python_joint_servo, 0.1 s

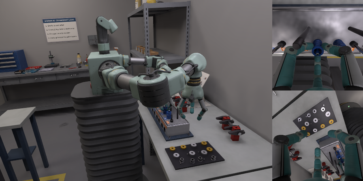R joints 102 75 -93 118 -123 118 64, 390 -395 234, 0 0 -100, -50 87 0, 59, tips 0 -38 146, 32 19 146, -32 19 146. L joints 84 2 -95 105 -130 105 10, 376 -76 122, 0 0 -100, 50 -87 0, 24, tips 0 20 146, 18 -10 146, -16 -10 146. Torso joints 452. Base. Camera 34 -1056 625, 15 93 -34, 98 -18 -6
right.servo_j([1.774, 1.303, -1.622, 2.055, -2.151, 2.056, 1.116])
right.gripper.move(0.059)
right.move_thumb(0.000, -0.038, 0.146)
right.move_index(0.032, 0.019, 0.146)
right.move_middle(-0.032, 0.019, 0.146)
left.servo_j([1.474, 0.043, -1.652, 1.835, -2.272, 1.837, 0.170])
left.gripper.move(0.024)
left.move_thumb(0.000, 0.020, 0.146)
left.move_index(0.018, -0.010, 0.146)
left.move_middle(-0.016, -0.010, 0.146)
torso.move(0.452)
base.move(0.000, 0.000, 0.000)

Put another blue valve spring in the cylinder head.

right.move_index(0.033, 0.019, 0.147)
left.servo_j([1.472, 0.041, -1.653, 1.834, -2.275, 1.834, 0.170])
left.gripper.move(0.027)
left.move_thumb(0.000, 0.022, 0.146)
left.move_index(0.020, -0.011, 0.146)
left.move_middle(-0.018, -0.011, 0.146)
